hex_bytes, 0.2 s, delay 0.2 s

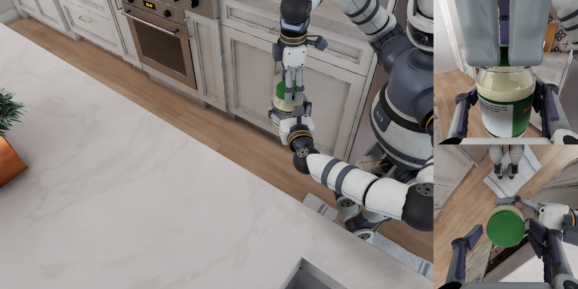R 143 634 758, 0 100 0, 8 0 -100, 87. L 142 705 769, -8 9 99, 100 0 8, 81. Camera 762, -7 75 66, 100 9 0

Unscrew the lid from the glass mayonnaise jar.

8077F380B8008008009B0800800800800800800687
